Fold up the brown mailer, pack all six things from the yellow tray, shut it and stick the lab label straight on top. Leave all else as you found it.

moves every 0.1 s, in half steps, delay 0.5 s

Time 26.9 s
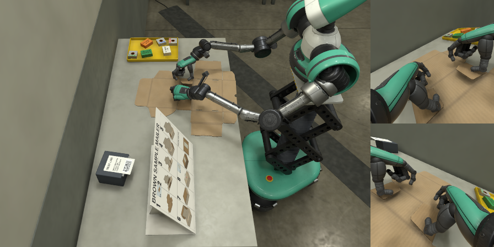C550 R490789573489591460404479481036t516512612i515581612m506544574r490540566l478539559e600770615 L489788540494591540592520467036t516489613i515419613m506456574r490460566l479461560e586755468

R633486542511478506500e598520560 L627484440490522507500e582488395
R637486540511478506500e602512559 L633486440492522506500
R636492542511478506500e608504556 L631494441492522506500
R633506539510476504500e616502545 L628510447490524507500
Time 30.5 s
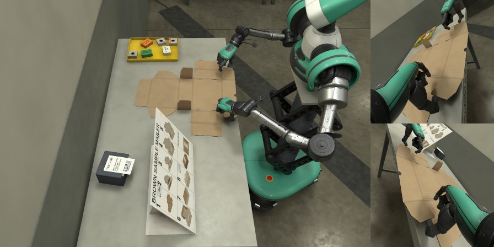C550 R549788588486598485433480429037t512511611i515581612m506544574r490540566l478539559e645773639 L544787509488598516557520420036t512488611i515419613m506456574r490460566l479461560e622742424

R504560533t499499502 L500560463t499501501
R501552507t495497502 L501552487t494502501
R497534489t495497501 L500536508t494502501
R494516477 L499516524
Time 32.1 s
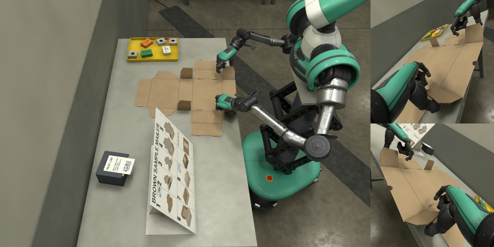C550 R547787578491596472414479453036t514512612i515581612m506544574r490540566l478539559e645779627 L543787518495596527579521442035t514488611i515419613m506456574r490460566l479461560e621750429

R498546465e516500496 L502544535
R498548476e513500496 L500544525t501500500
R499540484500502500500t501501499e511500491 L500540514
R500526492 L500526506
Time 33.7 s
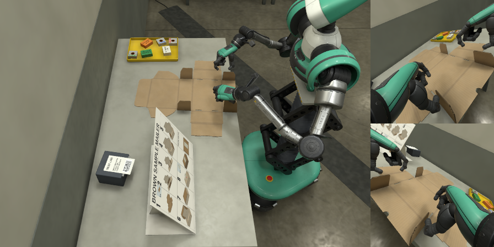C550 R544775579490595470410478463036t515511611i515581612m506544574r490540566l478539559e638778630 L541775518494595531584521451036t515489612i515419613m506456574r490460566l479461560e620750429

R469584574514472508500e497492511 L454580432486528511500
R468592541513478507500 L462590462489524509500
R473574521510484507500 L473576482492518506500
R486544509 L486544494496510504500
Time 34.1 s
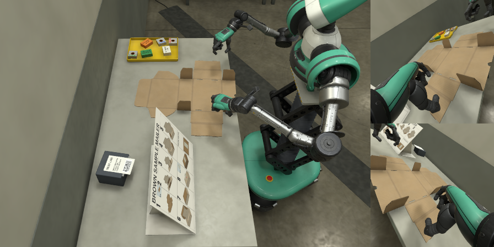C550 R542772605489597478420478445035t515512611i515581612m506544574r490540566l478539559e638771640 L534772492492597523572522434035t515488611i515419613m506456574r490460566l479461560e625736420

R496516501503496503500 L496516499
R500500500
hold
hold
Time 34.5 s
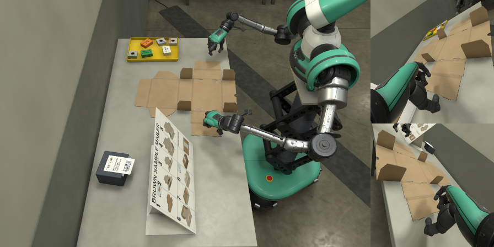C550 R536788616487598483431479431035t515513611i515581612m506544574r490540566l478539559e637770642 L526788482490598518558521422035t515488611i515419613m506456574r490460566l479461560e622744425

R494518500 L501518501499498501500
R490536499500498500500 L504536501
R492542497 L506544503500498500500
R494534497 L503534503
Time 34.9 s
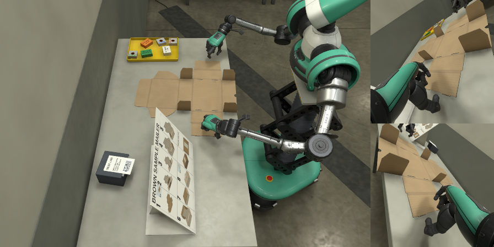C550 R535790617486598484433479429035t515513611i515581612m506544574r490540566l478539559e636771641 L526790482489598517557521421035t515488611i515419613m506456574r490460566l479461560e621745426

R497520494 L501522507
R499510490 L500510511
R499502484 L499502516
R499502482t500499501 L501502518
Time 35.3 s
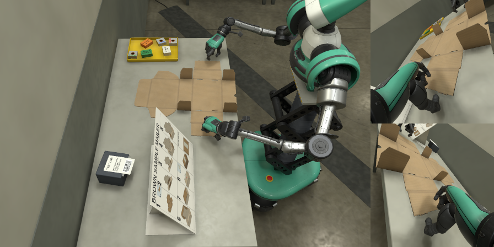C550 R534796616486598484433479428035t515513611i515581612m506544574r490540566l478539559e636771640 L526795482488598517558521421035t515488611i515419613m506456574r490460566l479461560e622746426

R500502480 L502502521t501500501
R500500480 L503502520
R500496483 L503496517t503499501
R499490487t504501500 L501492513t505498500
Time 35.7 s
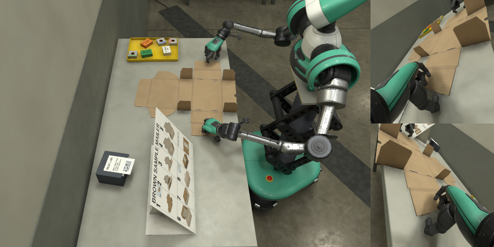C550 R534798615486598484433479428035t515513611i515581612m506544574r490540566l478539559e636772639 L526798484488598517558521421035t514488611i515419613m506456574r490460566l479461560e622748427

R499484490t506503499 L500484511t507497499
R499476490500500500500t507504498 L501474513500498500500t507496499
R500470486507500499500t508505498 L503468517493498501500t508495498
R498468479516500499500t509506498 L504468524484500501500t509494498
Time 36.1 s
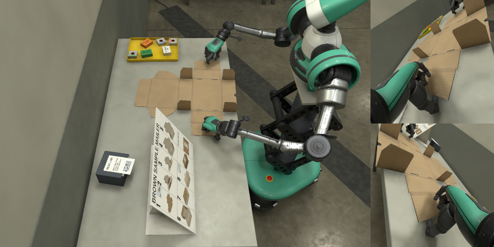C550 R533798612486598485433480428038t510509612i515581612m506544574r490540566l478539559e635772639 L527797487488598516558520421038t510490612i515419613m506456574r490460566l479461560e621748428

R498470473521502498500t510507498 L503470531480500500500t509493497
R498474470521502498500t510507497 L503472534479500499500t510493497
R500476466520502500500t510507497 L503476537480498500500t511493497
R501482462518500499500t511508497 L502482538480498500500t511493497
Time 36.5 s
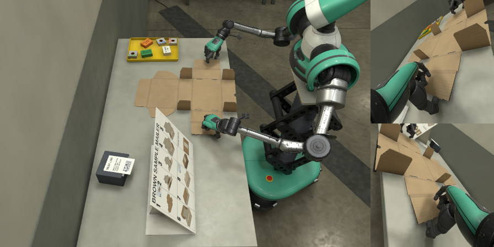C550 R533793611487599489434483427039t510509612i515581612m506544574r490540566l478539559e634771640 L527793487487598512558517420038t511491613i515419613m506456574r490460566l479461560e620747427

R500488460518500499500t511507497 L503488540482498501500t512493497
R498494465514502497500 L502492535486498500500
R500494489492502500500t511505499 L503494511507498499500t511494498
R504488516469500500500 L503488483531500497500
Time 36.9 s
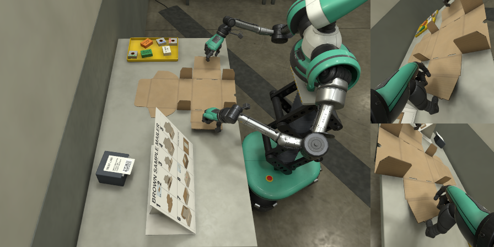C550 R533787609487599503433494426037t512510612i515581612m506544574r490540566l478539559e630769643 L527787490487599498557506418037t511490612i515419613m506456574r490460566l479461560e616745428

R510464527459492499500t508502501e520508500 L508464469542508494500t508498501
R513432521462484496500t503500502 L511432474538516493500t503500502
R514418503477478494500t494496502 L511418497521522493500t494504502
R508426489494476494500t492496502 L507426516504524493500t492505502
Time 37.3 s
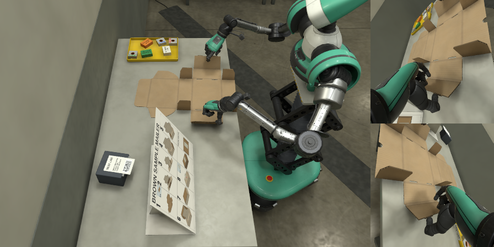C550 R533783605488599512434501425032t516515608i515581612m506544574r490540566l478539559e625767643 L527783494487599489557499418032t516485609i515419613m506456574r490460566l479461560e612745430

R503456486t494497501 L504454518
R500482494503494497500t497498500 L501480507
L503496500500502500500
L501498499
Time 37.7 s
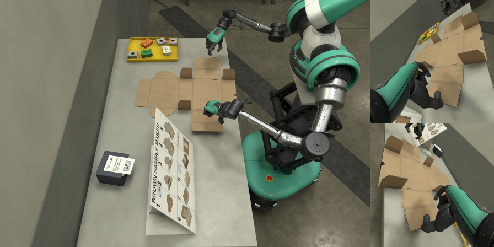C550 R535773607491599487441484421032t522515611i515581612m506544574r490540566l478539559e625767644 L529773491492599513550516415032t522484610i515419613m506456574r490460566l479461560e616742426

L500500500500500500500
Lt500500501i500498501m500500501
Lt501504506i501493507m499499511r500501505l500500501
Lt501512511i503484511m498491531r499499525l501503513
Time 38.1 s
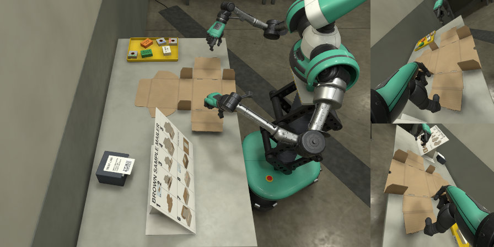C550 R536767606493599488446486417035t515512611i515581612m506544574r490540566l478539559e621764645 L530767493494599512544514411035t516488612i515419613m506456574r490460566l479461560e612741427

Lt499519510i504480509m498462546r496473550l499491538
Lt500518505i505485504m498441536r497442548l493459546
Lt501511500m500450516r499443526l491438527
Lt500505499m501476501r501467505l495451504
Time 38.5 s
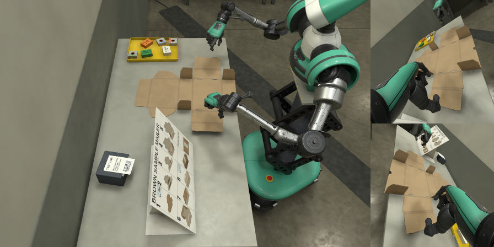C550 R536767606493599488446486417036t515512611i515581612m506544574r490540566l478539559e621764645 L530767493494599512544514411038t516489614i515416616m506457578r490460567l479461560e612741427

Lm500492499r501484498l499474493
Lm500497500r500491498l501490495
Lt499500500l500495497
Rt500499503i500503504m500500504
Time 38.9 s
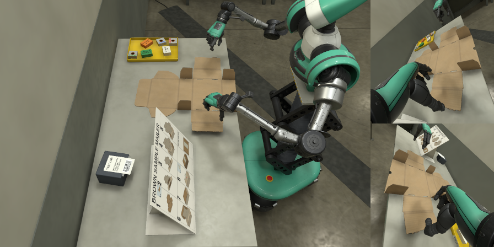C550 R536767605493599488446486417036t515512611i515581612m506544574r490540566l478539559e621764645 L530767493494599512544514411096t516510624i520395624m504402626r487410624l473423610e612741427

Rt501493509i501510510m499503520r500497509l501499504
Rt501484512i503518511m498525542r498510538l501498523 Ll500501501
Rt500480508i504516507m498549544r497537553l498520545
Rt500485503i505512502m499556527r497564541l491555540 Ll500499500
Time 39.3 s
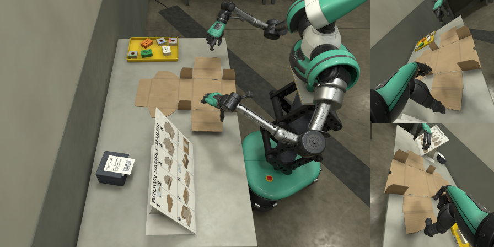C550 R536767605493599488446486417036t515512611i515581612m506544574r490540566l478539559e621764645 L530767493494599512544514411096t516513623i521394624m504394625r488394622l472397603e612741427

Rt499493500m500531508r499551516l492560518
Rt500497499m500517499r500530500l496537499
Rm500507499r500512498l501515494
Rt500499500l501508496
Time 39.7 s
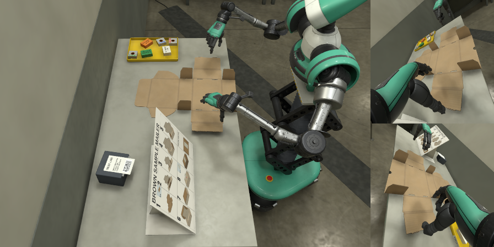C550 R536767605493599488446486417074t516496624i518601625m504568618r488550607l479539587e621764645 L530767493494599512544514411096t515512623i521394624m504394625r488394621l472396603e612741427

Rl500506497
hold
hold
hold
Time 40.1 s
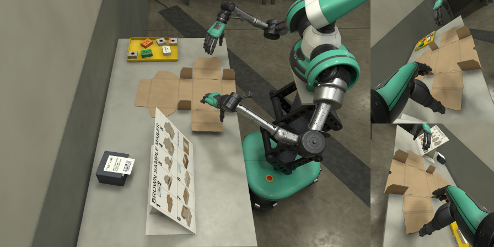C550 R536767605493599488446486417096t516488623i521605625m504605625r487605622l472599605e621764645 L530767493494599512544514411096t515512623i521394624m504394625r488394621l472396603e612741427

hold
hold
hold
hold
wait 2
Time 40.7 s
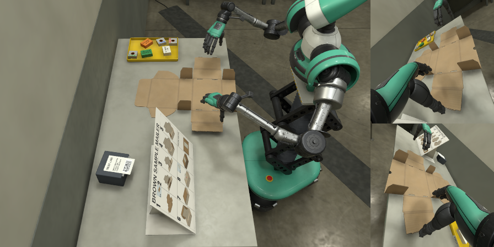C550 R536767605493599488446486417096t515488623i521605625m504606625r487607622l472605602e621764645 L530767493494599512544514411096t515512623i521394624m504394625r488394621l472396603e612741427

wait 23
R497500497500498500500i500499500 L503500503499502501500t500497501i500501501r500501500l500501501
R476502485503488500500t500505501i500494501m500494500r500494499l500496502 L514502517494512509500t500489502i500511502m500506500r500507500l500505503
R453504468504476499500t500511501i500489500m500488500r500489499l500491505 L530504535490522516500t500484501i500516501m500512500r500512500l500509505e507496496
R428506454507464499500t500514501m500488500r500489500 L543508554486534526500t500487500i500513500m500511500r500512500l501508504e507498496
R413508442508456497500t499513500i500495498m500488500r500488500l500494503 L548510562482540530500t500490500i500509500m500512500r500512500l501509504
R406510435510452499500t499512500i500493499m500488500r500487500l501492503 L557514570480544531500t500489500i500511500m500512500r500513500l500509502
R406510433510452499500t500512500i500488500m500488500r500488500l501489502 L558516572482546533500t500486500i500512500m500512500r500512500l500510501
R412514435510456499500t500512500i500487500m500488500r500488500l500490501 L557524568482544533500i500510500m500512500r500512500l500511500
R418520441508458500500t500503500i500498500m500499500r500495500l500493500 L553530561483540528500t500498500m500505500r500505500l500505500
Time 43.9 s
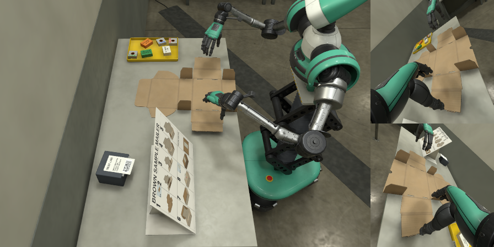C550 R530768601496599489455488411084t516496624i521593627m504597625r487598621l472598605e609761642 L533767498488599509534512407078t515499625i521408626m504403625r488404621l472403606e613741427

R435536455507466501500t500498500i500499500m500499500r500499500l500496500 L538542547487530521500t500498500m500505500r500504500l500505500
R459556473506478503500t500502500i500495500m500495500r500496500l500495500 L523556531493518513500t500496499i500503499m500502499r500506500l500507500
R480562489503490503500t500509500i500488500m500488500r500490500l500491500 L511558514497508506500t500501500i500501500m500501500r500503500l500502500
R492554497t500505500i500495500m500494500r500494500l500495500 L506548506t500497500i500505500m500505500r500504500l500504500
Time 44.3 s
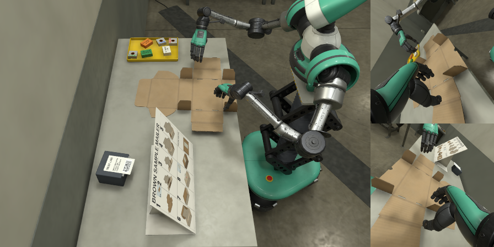C550 R512770589501600495486495401055t515512624i521582625m504582625r487582622l473586609e586749627 L543770511467595502502503400050t515484625i521422625m504418626r488419621l473416609e613743428

R499532501t500504500i500495500m500494500r500495500l500495500 L503526503t500496500r500505500l500505500
R501516501t500504500i500495500m500495500r500495500l500495500 L500512500i501505500m500505500
Rm500494500r500495500l500495500 Lt500496500i501505500m500505500r500505500l500505500
Rt500505500i500495500m500494500r500495500l500495500 Lt500496500i500505500m500505500r500505500l500505500
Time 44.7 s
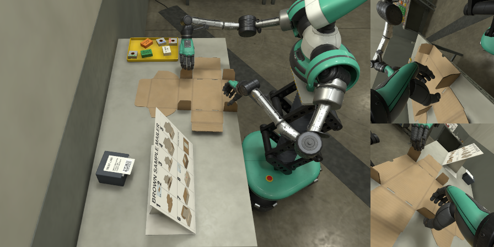C550 R501779582502600500507500400046t515515625i521576625m504576626r487576622l473579609e576739615 L549780519456590502484494401040t515480624i520427625m504424625r488427621l472425609e614747430

Rt500505500i500495500m500494500r500495500l500495500 Lt500496500i500505500m500505500r500505500l500505500
Rt500505500i500495500m500494500r500495500l500495500 Lt500496500i500505500m500505500r500505500l500505500
Rt500506500i500495500m500494500r500495500l500495500 Lt500496500i500505500m500505500r500505500l500505500
Rt500506500i500495500m500494500r500495500l500495500 Lt500496500i500505500m500505500r500505500l500505500
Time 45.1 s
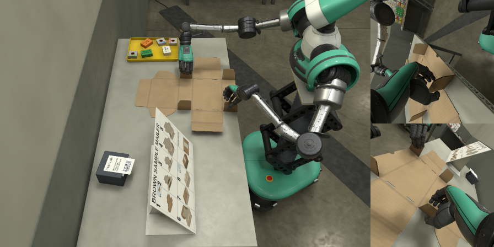C550 R500784582501600500508500400030t515522625i521568625m504567626r487567622l472571609e576740614 L550785520455589502484494402031t515477624i521432625m504429625r488432621l472430609e615748430

Rt500506500i500495500m500494500r500495500l500495500 Lt500496500i500505500m500505500r500505500l500505500
Rt500506500i500495500m500494500r500494500l500495500 Lt500496500i500506500m500505500r500505500l500505500
Rt500506500i500495500r500494500l500495500 Lt500495500i500506500m500505500r500505500l501505500
Rt500506500i500494500l500495500 Lt500495500i500506500m500505500r500505500l501505500
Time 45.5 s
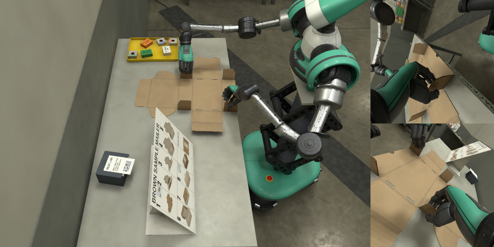C550 R500784582501600500507500400018t515528625i521562625m504560626r487561622l472565609e576740614 L550785520455589502484494401020t515472624i521438626m504436625r488439622l472436609e615748430

Rt500504499m500498499r500496500l501494500 Lt500495500m500505500
Rt502520491i500490495m500493496r500495500l501493500 Lm500505500
Rt505535481i499483490m501489493 Lt501484494i499510496m500503498r500504500l500505500
Rt506541475i498479487m501487492 Lt504469485i498519491m500506495
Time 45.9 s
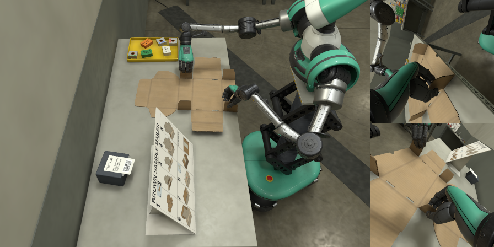C550 R500784582501600500507500400003t515536625i521556626m504552626r487554622l472558609e576740614 L550785520455589502484494401009t515468624i521445626m504442626r488445622l472443609e615748430

Rt505539477r502492496 Lt506460476i497525486m501509494
R500498500i499478489m500486493 Lt505463478i497526486r501507497
Lt505463478i497528485m501510495r501508496
hold
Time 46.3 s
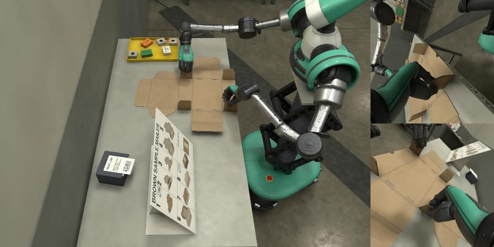C550 R500784582501600500507500400000t515539624i521553625m504551625r487549622l472550609e576740614 L550785520455589502484494401001t515464625i521448626m504448626r488449622l473447609e615748430

R500504500 L497502500499500496500
R499512501 L492506500499500487500
R499514501 L483506500497500475500
L473508499497500463500
